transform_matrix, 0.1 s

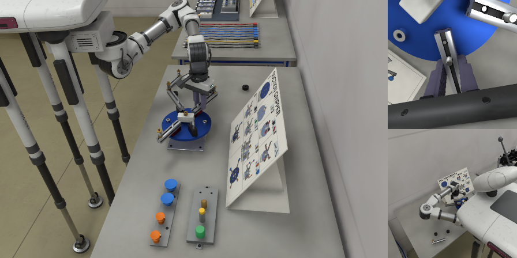R 573 -124 108, 0 0 -100, -80 59 0, 19. Base. Camera 607 -1133 820, -5 77 -63, 100 2 -5
matrix: -0.594 -0.804 -0.001 0.573 -0.804 0.594 -0.001 -0.124 0.001 0.000 -1.000 0.108; gripper: 0.019
base: 0.000 0.000 0.000

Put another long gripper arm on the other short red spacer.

matrix: -0.595 -0.804 0.000 0.573 -0.804 0.595 0.001 -0.124 -0.001 0.000 -1.000 0.107; gripper: 0.037
